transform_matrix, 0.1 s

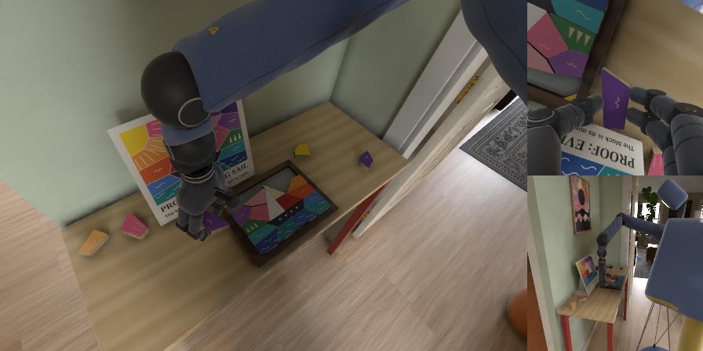R 550 97 73, 1 -1 -100, -67 74 -1, 30, tips 0 -26 177, 15 26 179, -15 25 178. Base. Camera 249 84 629, 57 -21 -80, -26 -96 7
matrix: -0.744 -0.668 0.011 0.550 -0.668 0.744 -0.010 0.097 -0.002 -0.014 -1.000 0.073; gripper: 0.030; thumb: 0.000 -0.026 0.177; index: 0.015 0.026 0.179; middle: -0.015 0.025 0.178
base: 0.000 0.000 0.000

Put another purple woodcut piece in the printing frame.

matrix: -0.834 -0.552 0.009 0.555 -0.552 0.834 -0.010 0.079 -0.002 -0.013 -1.000 0.074; gripper: 0.015; thumb: 0.000 -0.019 0.175; index: 0.015 0.020 0.177; middle: -0.015 0.021 0.177
